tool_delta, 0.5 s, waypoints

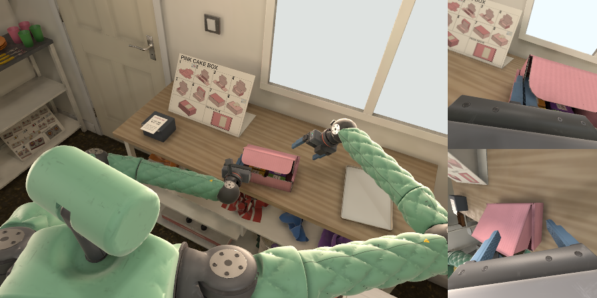R 313 982 965, -48 82 32, 84 53 -9, 96. L 70 1033 981, 32 10 94, 95 -4 -32, 2. Base. Camera 1136, -1 71 71, 100 1 0

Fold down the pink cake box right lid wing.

R535442588534478445514 L499499501500499500498 B500500500
